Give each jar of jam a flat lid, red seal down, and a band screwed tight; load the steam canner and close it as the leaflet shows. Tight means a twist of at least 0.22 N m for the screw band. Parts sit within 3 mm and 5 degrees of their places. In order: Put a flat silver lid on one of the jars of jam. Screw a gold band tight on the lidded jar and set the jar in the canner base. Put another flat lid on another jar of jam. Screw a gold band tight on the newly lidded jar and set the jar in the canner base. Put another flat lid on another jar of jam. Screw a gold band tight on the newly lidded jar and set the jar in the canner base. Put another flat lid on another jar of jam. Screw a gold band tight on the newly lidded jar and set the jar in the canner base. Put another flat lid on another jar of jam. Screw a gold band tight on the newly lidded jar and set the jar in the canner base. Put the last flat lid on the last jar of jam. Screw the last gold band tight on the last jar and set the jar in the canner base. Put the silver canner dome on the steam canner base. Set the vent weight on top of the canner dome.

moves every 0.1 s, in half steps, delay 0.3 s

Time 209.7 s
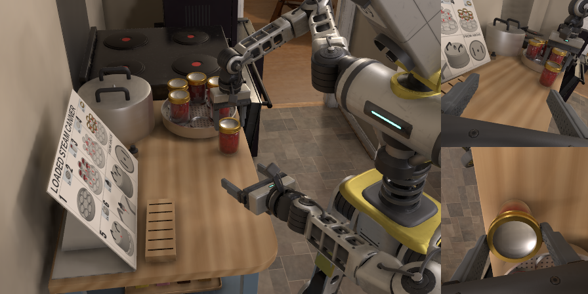C536 R514705552500600500401500488069e576625579 L519683468446518583584500555094e583656362

R498506499500596500500
R497506501499596502500
R497504501499596502500
R497504501500594500500
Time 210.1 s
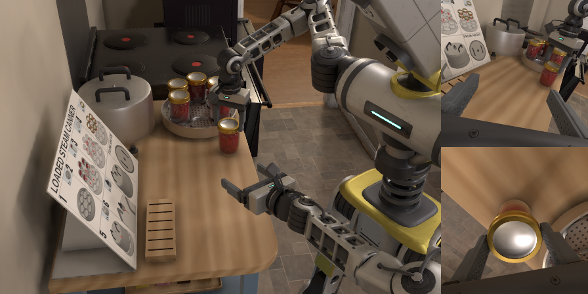C536 R514705553500600500416500555069e575624579 L519683468446518583584500555094e583656362

R497504501500594500500
R499506502500596500500
R499504502499596502500
R499504502500596500500
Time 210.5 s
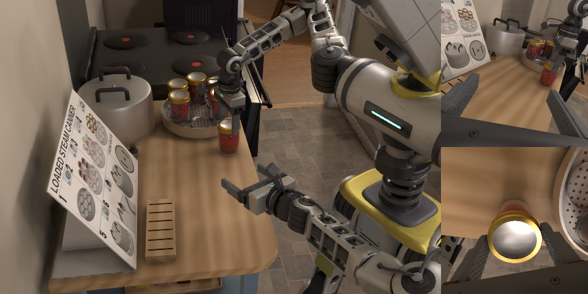C536 R514705553500600500470500595069e575623579 L519683468446518583584500555094e583656362

R499506502500596500500
R499504502500594500500
R499504502500594500500
R499506502500596500500
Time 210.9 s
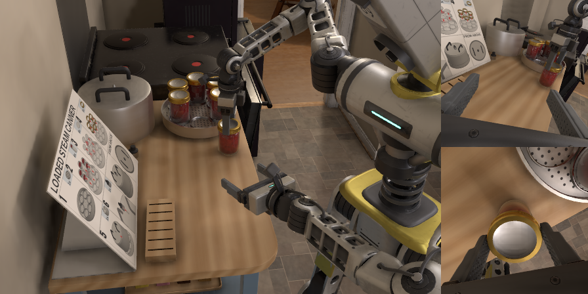C536 R514705553500600500539500592069e575622579 L519683468446518583584500555094e583656362

R499506502500596500500
R499504502500596500500
R499506502499596502500
R502506501500596500500
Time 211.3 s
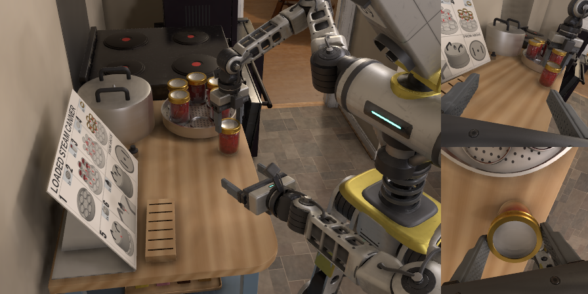C536 R514705553500600500589500546069e574621579 L519683468446518583584500555094e583656362

R502504501500594500500
R502504501500592500500
R502506501500588500500
R502506501500576500500
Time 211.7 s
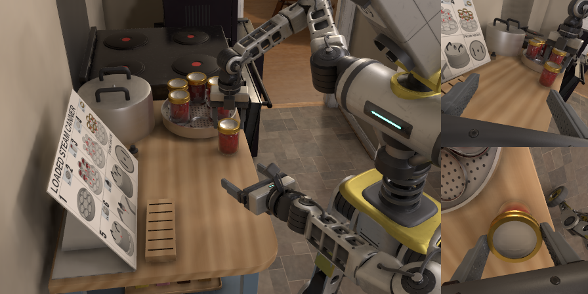C536 R514706553500600500598500479069e574621579 L519683468446518583584500555094e583656362

R502504501500556500500
R502504501500536500500
R502504501500518500500
hold
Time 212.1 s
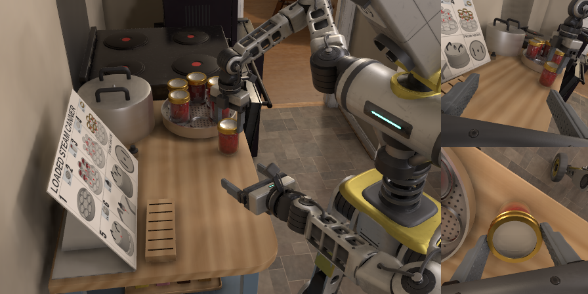C536 R514706553500600500573500431069e574620579 L519683468446518583584500555094e583656362

hold
R502486501e512504500
R502464501500496500500
R500428500499476502500
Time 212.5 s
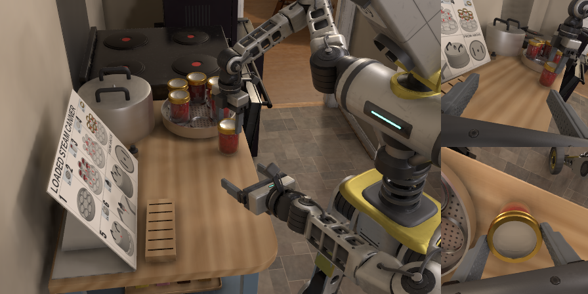C536 R514706553500600500567500426069e574620579 L519683468446518583584500555094e583656362

R501402498500452500500
R500390496500422500500e530490497
R498396487500400500500e514502499
R492424460499390502500e485510502
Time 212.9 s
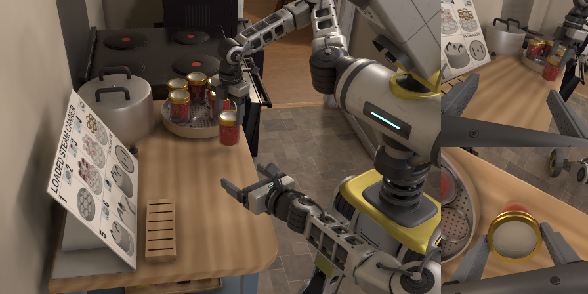C536 R514692553500600500579500439069e579618578 L519683468446518583584500555094e583656362

R487456426499388502500e455512505
R481474397502388501500e420518505
R479480381502388501500
R477480376500388500500
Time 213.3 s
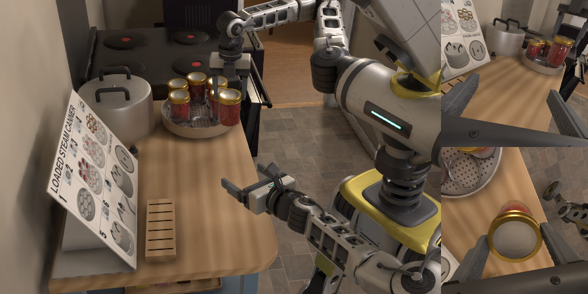C536 R513676545500600500599500512069e577619578 L519683468446518583584500555094e583656362

R479480377498388499500
R480482380498388499500
R482484384497388501500
R485484402497390501500
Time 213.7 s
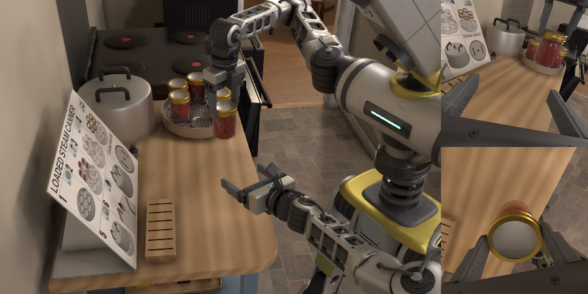C536 R508672520500600501558499581069e551624576 L519683468446518582584500555094e583656362

R489486423500390500500
R493490446500388500500
R494494464500388500500
R496496479500388500500
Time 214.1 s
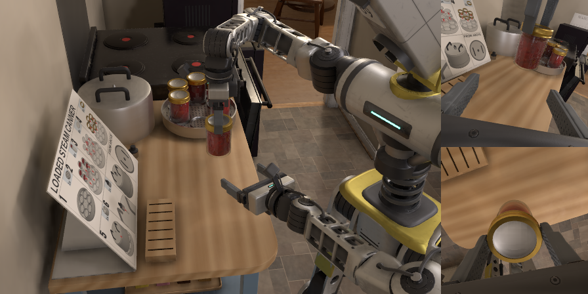C536 R505669498500600500479500598069e527631565 L519683468446518582584500555094e583656362

R497496486497388501500
R500496493498388499500
R501496498500388500500e497498501
R500498500500388500500
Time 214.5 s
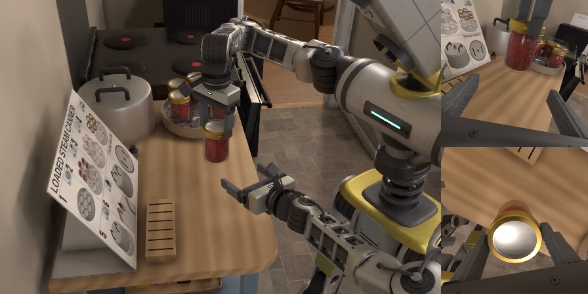C536 R503669493500600500414500551069e521634560 L519683468446518583584500555094e583656362

R500498500500388500500 L499500502
R500498500500388500500 L490500513
R500496500500388500500 L479500530
R499498502500388500500 L467500550
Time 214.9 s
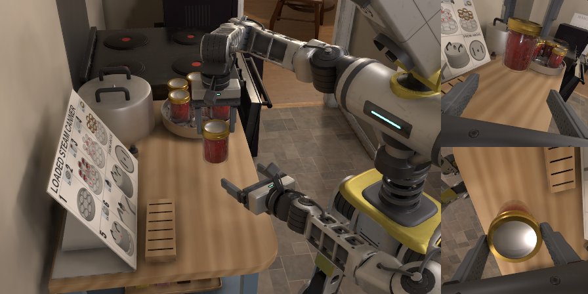C536 R504668492500600500404500471069e521634559 L518683468446518583584500555094e583656362

R499498502500388500500 L459500564
R500498500500388500500 L458500565
R503496499500386500500e502494501 L461500560e474498538
R503496499500386500500 L465498554e471506555
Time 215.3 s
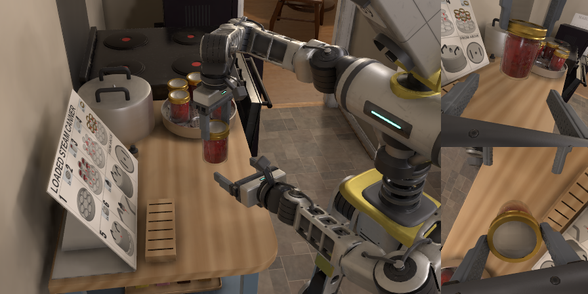C536 R503669492500600500457500410069e521634559 L512683478447518583584500554094e575656371

R500496500499390502500 L468498548e475504553
R500498500500402500500 L473498540e481500542
R500498500500418500500 L482500529e486498531
R500498500500440500500 L490500517e492500521
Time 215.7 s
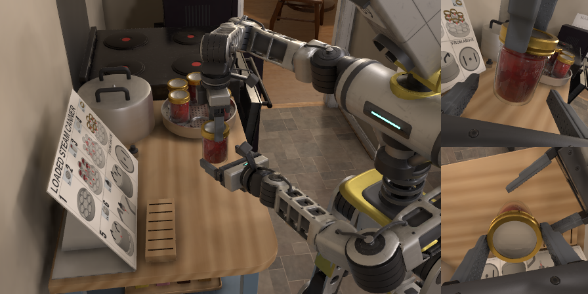C536 R504668492500600500537500407069e521633560 L504683490447518583584500554094e568657383

R502496501500462500500 L494500510e497504512
R502496501502482501500 Le499502506
L499500502
hold
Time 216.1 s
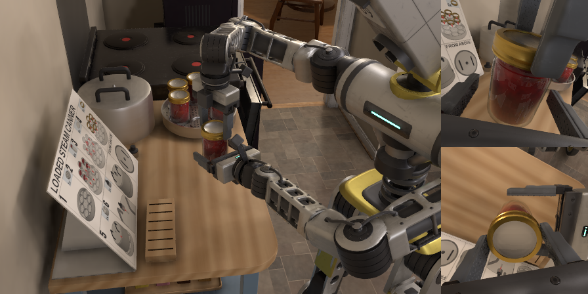C536 R504668493500600500575500434069e521633560 L501683495446518583584500554094e566657388

hold
L502500501502500501468
hold
L501500498500500500500
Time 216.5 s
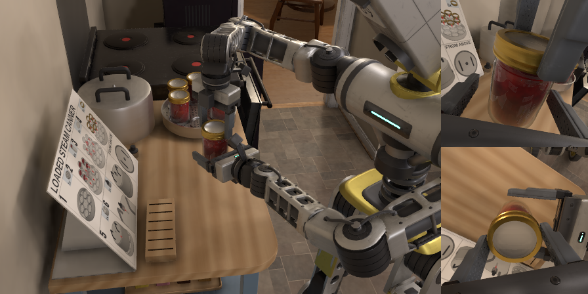C536 R504668493500600501576501435069e521633560 L501683495446518583584500555094e566657389

hold
hold
L498498499500500500497
hold
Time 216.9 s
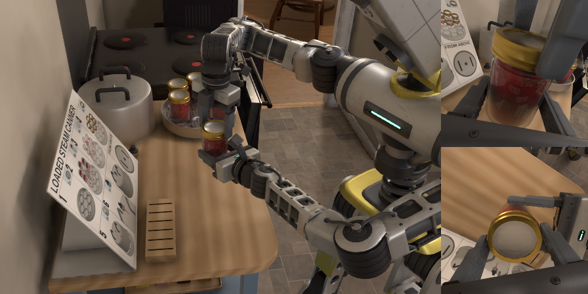C536 R504668492500600500576500435069e521633560 L501683495446517583584500554065e566658389

hold
R502500501500502500500
R503500499500522500500
R503500499500546500500
R501500498500576500500
R501500498500598500500
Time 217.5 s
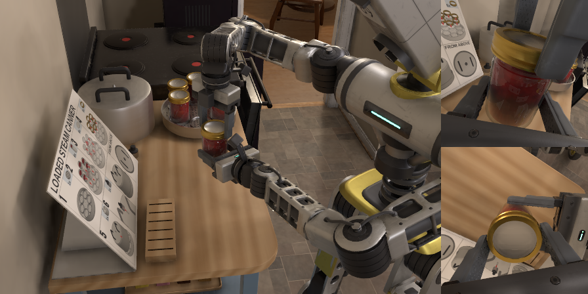C536 R504668493499600500572500431069e521633560 L501683495447517583584501554065e566658389

R501500498500608500500
R501500498500610500500
R501500498500610500500
R500500500498610499500
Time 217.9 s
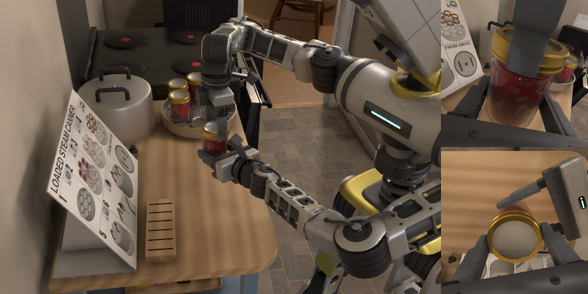C536 R504668492499600500515500401069e521633559 L501683495447517583584500554065e566658389

R500500500498612499500
R500500500500612500500
R501500498501610498500
R500502500501610498500
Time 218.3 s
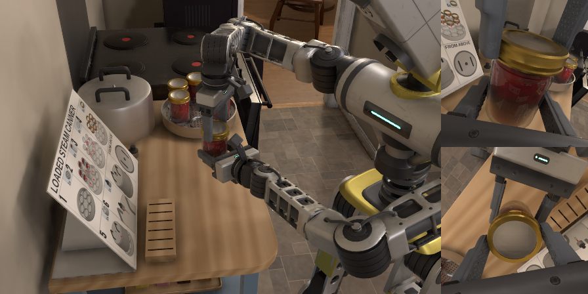C536 R503668492500600499438499421069e521634559 L501683495447518583584500554065e566657389

R500502500501610498500
R500500500501612498500
R500500500500612500500
R500500500498610499500 L498500499
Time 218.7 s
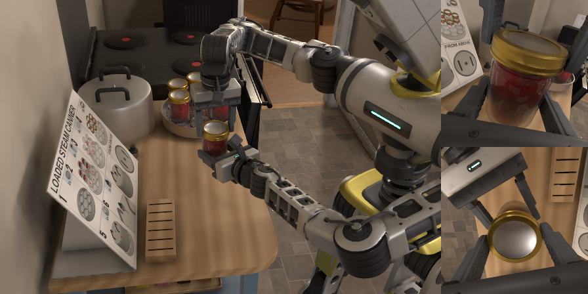C536 R503669492500600500400500490069e520634559 L501683495447518583584500554065e566658389

R499500502498600499500
R499498502500586500500 L498500499500496500507
R500498500500564500500 L498500499500494500506
R500498500500542500500
